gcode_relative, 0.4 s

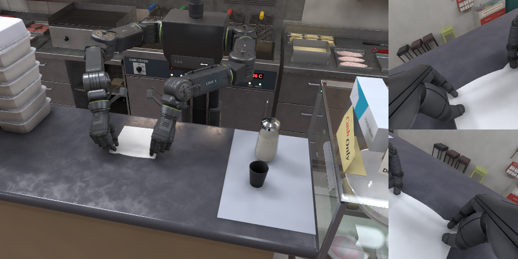R 729 -115 1223, -5 31 -95, 100 8 -2, 4, tips 13 27 105, 14 49 106, 6 37 62, -9 34 55, -18 33 50. L 721 8 1223, 1 -31 -95, -100 -8 2, 7, tips 13 -26 104, 13 -54 106, 5 -37 62, -8 -34 55, -18 -33 50. Camera 1473 297 1900, -78 -17 -60, -21 98 1

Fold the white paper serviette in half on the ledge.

T1 G91 G1 X-0.5 Y0.0 Z0.3 A0.0 B0.0 C0.0 S0.0
T1 M100 (thumb) 0.1 5.7 0.1
T1 M100 (index) 0.8 -6.6 -0.9
T2 G91 G1 X-0.4 Y-0.1 Z0.2 A0.0 B0.0 C0.0 S0.0
T2 M100 (thumb) 0.2 -4.6 0.0
T2 M100 (index) 0.8 6.3 0.4
